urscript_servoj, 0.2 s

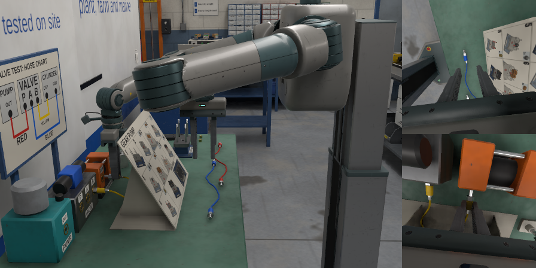R joints 75 9 -93 70 -102 79 62, 673 0 76, 0 0 -100, 0 -100 0, 15. L joints 82 37 -94 143 79 -90 15, 367 141 197, 0 0 -100, 100 -3 0, 40. Torso joints 802. Base. Camera 307 1303 607, 6 -96 -29, -100 -5 -2
servoj([1.3117, 0.1623, -1.6319, 1.2146, -1.7833, 1.3840, 1.0795]) # right
rq_move(225) # right
servoj([1.4336, 0.6459, -1.6431, 2.5035, 1.3806, -1.5683, 0.2592]) # left
rq_move(175) # left
set_torso([0.802])
set_base([0.000, 0.000, 0.0000])

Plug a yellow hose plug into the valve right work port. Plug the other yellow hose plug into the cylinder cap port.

servoj([1.3100, 0.1590, -1.6325, 1.2086, -1.7844, 1.3817, 1.0773]) # right
rq_move(254) # right
servoj([1.4066, 0.6443, -1.6586, 2.5051, 1.3428, -1.5667, 0.2959]) # left
set_base([0.000, 0.000, -0.0001])
